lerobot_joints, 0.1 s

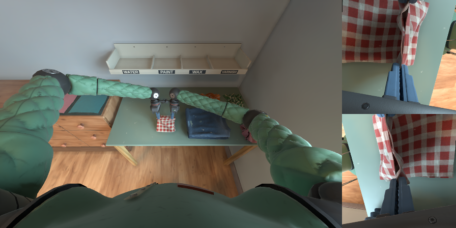R joints 53 26 -76 91 75 -90 -34, 687 -8 866, -31 10 -94, 95 10 -30, 2. L joints 79 33 -114 95 98 -64 -37, 685 102 868, -31 -11 -95, -95 9 30, 2. Torso joints 869. Base. Head 0 52. Camera 142 1 1620, 61 0 -79, 0 -100 0
{"right_j1.pos": 52.6, "right_j2.pos": 26.3, "right_j3.pos": -75.9, "right_j4.pos": 90.5, "right_j5.pos": 75.2, "right_j6.pos": -89.8, "right_j7.pos": -34.1, "right_grip.pos": 2, "left_j1.pos": 79.3, "left_j2.pos": 33.1, "left_j3.pos": -113.6, "left_j4.pos": 94.5, "left_j5.pos": 97.8, "left_j6.pos": -64.2, "left_j7.pos": -37.3, "left_grip.pos": 2, "t1.pos": 869.1, "forward.pos": 0.0, "left.pos": 0.0, "turn_left.pos": 0.0, "pan.pos": 0.0, "tilt.pos": 51.9}

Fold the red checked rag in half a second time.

{"right_j1.pos": 52.8, "right_j2.pos": 23.8, "right_j3.pos": -75.6, "right_j4.pos": 83.7, "right_j5.pos": 78.5, "right_j6.pos": -91.5, "right_j7.pos": -38.0, "right_grip.pos": 2, "left_j1.pos": 77.1, "left_j2.pos": 30.6, "left_j3.pos": -112.3, "left_j4.pos": 87.4, "left_j5.pos": 103.1, "left_j6.pos": -68.4, "left_j7.pos": -42.7, "left_grip.pos": 2, "t1.pos": 869.1, "forward.pos": 0.0, "left.pos": 0.0, "turn_left.pos": 0.0, "pan.pos": 0.0, "tilt.pos": 51.9}
